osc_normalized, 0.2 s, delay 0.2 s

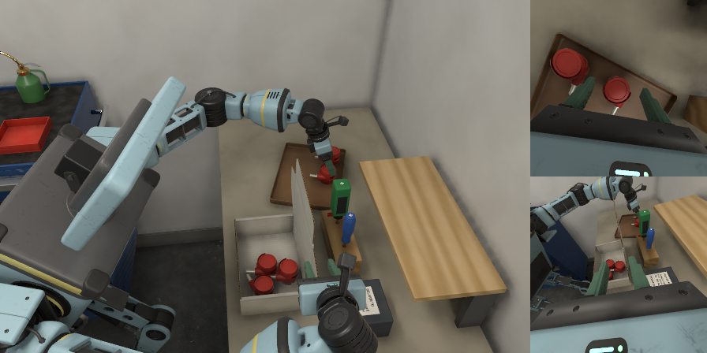R 632 -50 1068, -24 88 -42, 97 26 0, 35. L 640 539 837, 34 7 -94, 20 -98 0, 80. Base. Camera 621 -578 1788, -13 73 -68, 99 16 -2

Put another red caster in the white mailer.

[0.000, 0.000, 0.000, 0.000, 0.000, 0.000, 0.36, 0.002, 0.001, -0.018, 0.000, 0.000, 0.000, 0.27, 0.000, 0.000, 0.000]
